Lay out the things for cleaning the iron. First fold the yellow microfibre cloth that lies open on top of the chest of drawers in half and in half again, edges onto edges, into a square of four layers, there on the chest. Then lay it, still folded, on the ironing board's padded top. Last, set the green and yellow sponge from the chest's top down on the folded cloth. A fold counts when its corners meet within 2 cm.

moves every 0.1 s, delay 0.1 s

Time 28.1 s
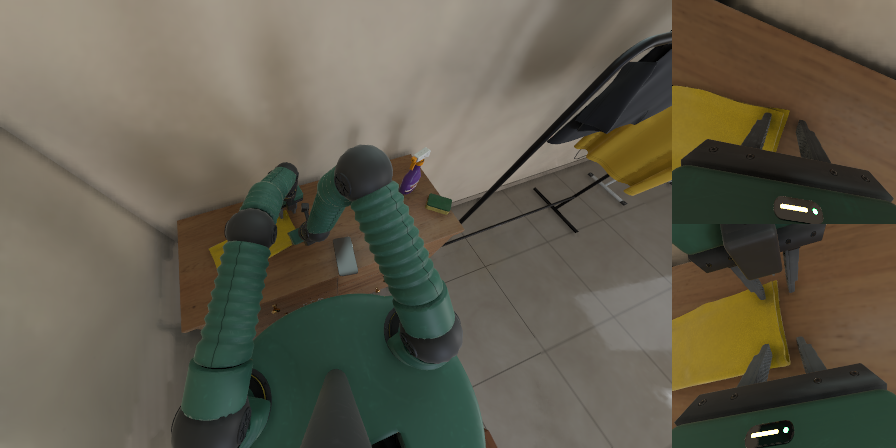C562 R459703351463586536584514552044e509571313 L447704375482598506585513552045e456600302 E480562

hold
R498501500500500501491 L498503498499500501491
R497501500 L497503497
R496501499500500500489 L495503496499500500482
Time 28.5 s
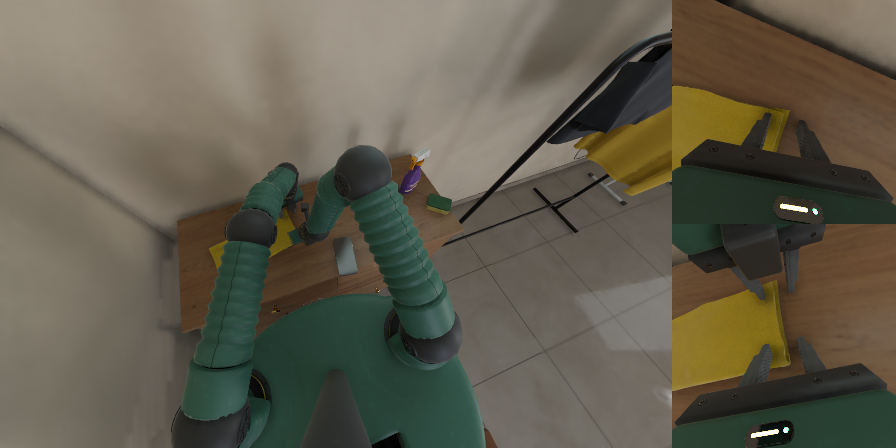C562 R459703351464586536584514552044e509572314 L447704375482598506584513552045e456601302 E480562

R495501498 L493503495
R494500496500500500490 L493502495500500500490
R492500495 L493501495500500501490
R494500497500500500493 L494502496500500500493
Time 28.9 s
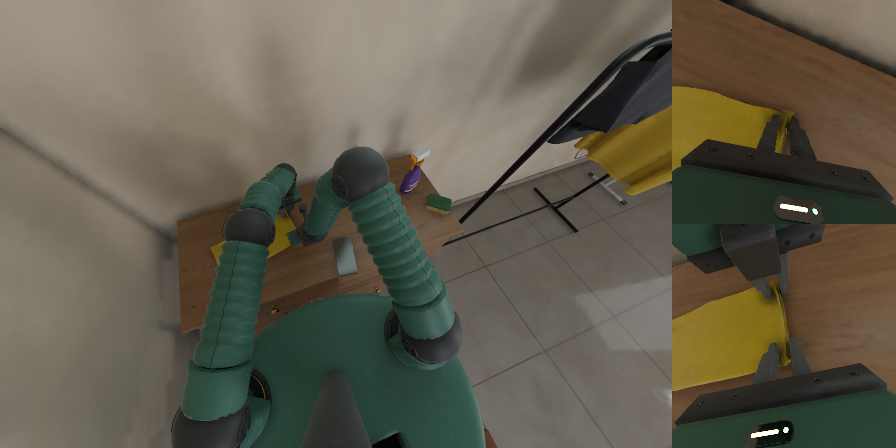C562 R457703350463585537584514552016e507572313 L445704374482598505584513552017e455599302 E480562

R495500497 L494502496
R496501497500500500495 L495502496500500500495
R496501497500500500495 L495501496500500500495
R497501497
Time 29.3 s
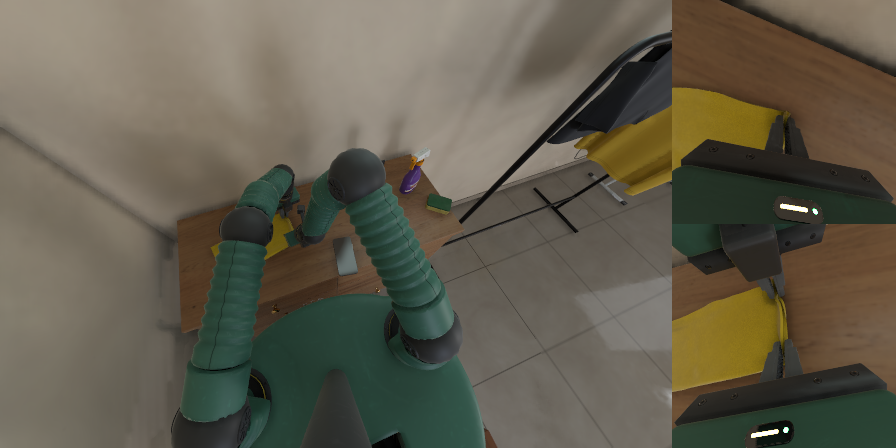C562 R456703349463585537584514552005e506572312 L443704373481598506585513552006e455598301 E480562

R497501498 L497502498
hold
hold
L498503498
